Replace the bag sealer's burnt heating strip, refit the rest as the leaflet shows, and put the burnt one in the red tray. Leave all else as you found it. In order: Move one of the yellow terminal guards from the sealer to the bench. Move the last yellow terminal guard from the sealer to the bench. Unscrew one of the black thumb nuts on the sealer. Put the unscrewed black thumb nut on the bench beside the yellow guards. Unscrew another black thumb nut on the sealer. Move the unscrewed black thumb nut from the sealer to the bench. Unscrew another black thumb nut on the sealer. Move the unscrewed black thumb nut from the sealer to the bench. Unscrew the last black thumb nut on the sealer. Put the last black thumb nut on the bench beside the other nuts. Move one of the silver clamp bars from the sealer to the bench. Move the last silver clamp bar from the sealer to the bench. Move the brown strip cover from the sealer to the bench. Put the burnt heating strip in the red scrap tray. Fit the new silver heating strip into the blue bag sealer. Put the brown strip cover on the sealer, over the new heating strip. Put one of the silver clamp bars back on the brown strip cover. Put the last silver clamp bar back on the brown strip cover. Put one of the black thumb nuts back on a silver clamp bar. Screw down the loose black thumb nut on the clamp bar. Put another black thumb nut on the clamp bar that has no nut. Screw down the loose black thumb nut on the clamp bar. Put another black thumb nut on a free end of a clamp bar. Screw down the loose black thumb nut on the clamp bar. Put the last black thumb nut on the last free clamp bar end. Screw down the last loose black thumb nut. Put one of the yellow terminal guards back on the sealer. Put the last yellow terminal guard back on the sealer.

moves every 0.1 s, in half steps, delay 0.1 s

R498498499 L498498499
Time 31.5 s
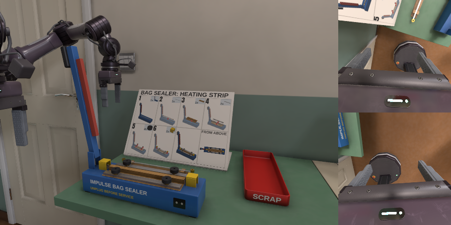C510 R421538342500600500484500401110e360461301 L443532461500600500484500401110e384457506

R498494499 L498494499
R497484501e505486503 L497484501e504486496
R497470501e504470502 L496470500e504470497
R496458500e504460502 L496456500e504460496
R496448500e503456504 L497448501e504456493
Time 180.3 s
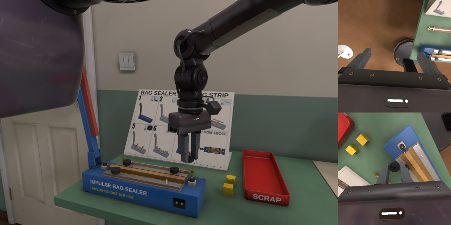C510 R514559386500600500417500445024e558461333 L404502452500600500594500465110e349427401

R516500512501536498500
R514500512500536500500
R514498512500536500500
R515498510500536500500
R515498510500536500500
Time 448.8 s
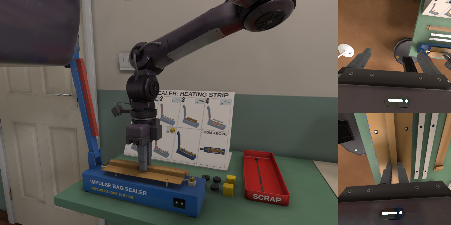C510 R484565387501600500536499593013e543467356 L404488452500600500594500465110e349412401

R500502496
R502502496
R501502498
R499504497
R499504497
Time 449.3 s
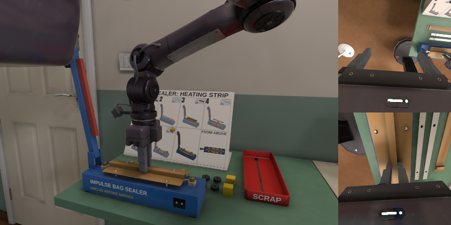C510 R484566387501600500536499593013e543467356 L404488452500600500594500465110e349412401

hold
R501502498
hold
R501502498
R501502498
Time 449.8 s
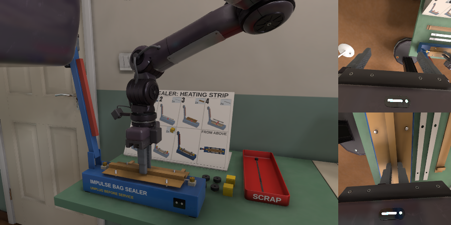C510 R483567387501600500536499593013e543468356 L404488452500600500594500465110e349412401

R500502496
R499502497
R501502498
R501502498
R502504496
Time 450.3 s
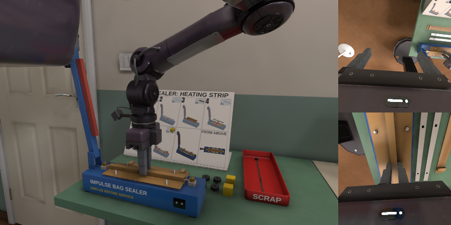C510 R483568387501600500536499593013e543468356 L404488452500600500594500465110e349412401

hold
R501502498
R501504498
R499504497
R501498498500500500500
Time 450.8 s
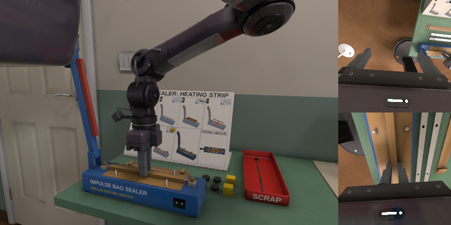C510 R484569387500600500536499593013e543469356 L404488452500600500594500465110e349412401

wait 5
R500500496
R500500496500500500514
R500498496500500500508
hold
R501500498
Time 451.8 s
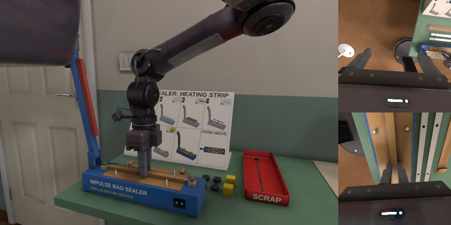C510 R483569387500600500536500593013e543469356 L404488452500600500594500465110e349412401

hold
hold
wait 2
R501494498
R501488498
R501480498
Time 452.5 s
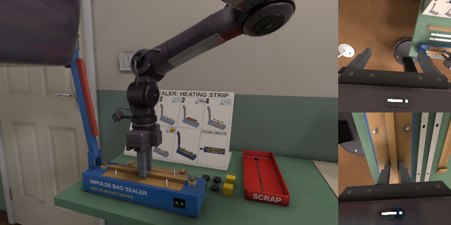C510 R484569387500600500536500593021e543469356 L404488452500600500594500465110e349412401

R502474501
R506470514
R513472533
R520486550
R525502562
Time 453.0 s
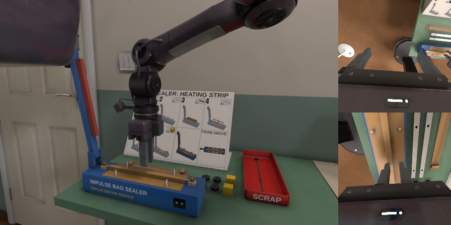C510 R485562391500600500536500593021e543465356 L404488452500600500594500465110e349412401

R525518557
R520528546
R514542531
R508552515e479520514
R503548504
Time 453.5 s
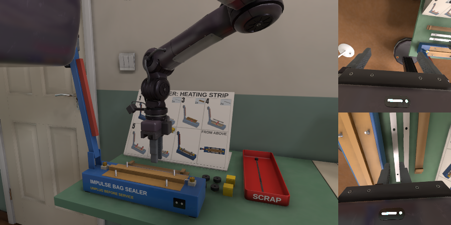C510 R491569406500600500536500593021e539468360 L404488452500600500594500465110e349412401

R500536500
R499530497
R501528498
R501522498
R501512498
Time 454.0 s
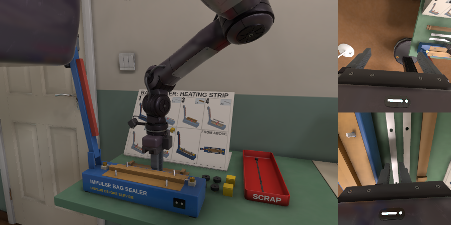C510 R491579406500600500536500593021e536472361 L403488452500600500594500465110e349412401

hold
hold
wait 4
R499500497
R499502497
R500504496
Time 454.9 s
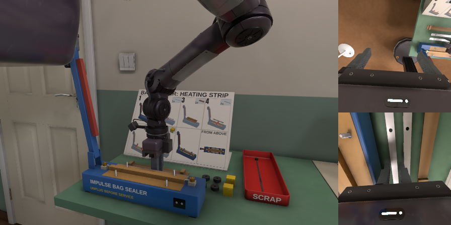C510 R491581407500600500536500593021e536473361 L404488452500600500594500465110e349412401

R502506496
R501508498
R499508497
R500506496
R500506496
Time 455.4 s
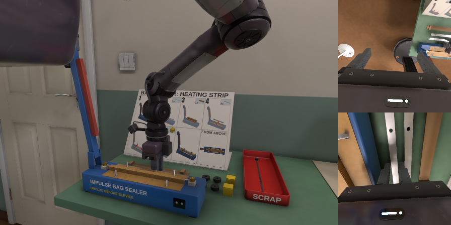C510 R491584406500600500536500593021e535475361 L404488452500600500594500465110e349412401

R501506498
R501504498
R501504498
R499502497
hold
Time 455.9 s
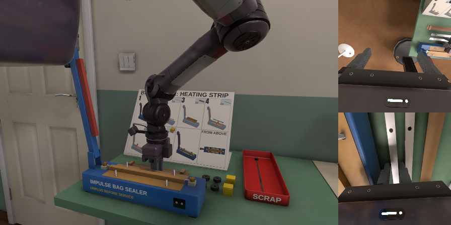C510 R491585406500600500536500593021e535476361 L404488452500600500594500465110e349412401

hold
hold
R501498498500500500492
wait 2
R502500496500500500493
hold
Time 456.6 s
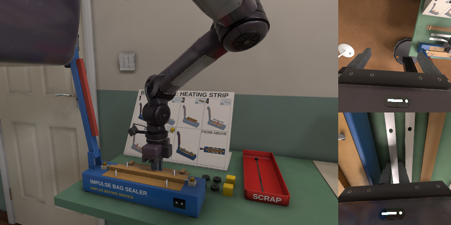C510 R491585406500600500536500593016e535476362 L404488452500600500594500465110e349412401

hold
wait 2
R499494497
R501486498
R500474500
R501466498
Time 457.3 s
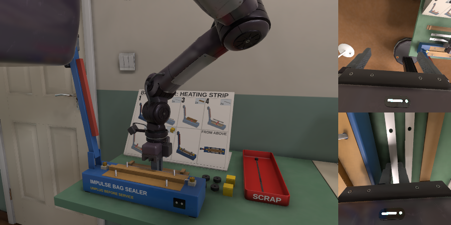C510 R491584406500600500536500593015e535475361 L404488452500600500594500465110e349412401

R501460498
R501456498
R499452497e508472502
R497448492
R495446484
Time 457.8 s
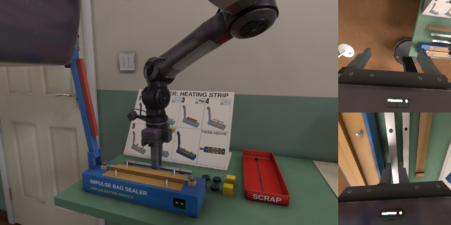C510 R491572406500600500536500593015e538469361 L404488452500600500594500465110e349412401

R492450476
R486462460
R479476447
R477488439
R475496434e509502491
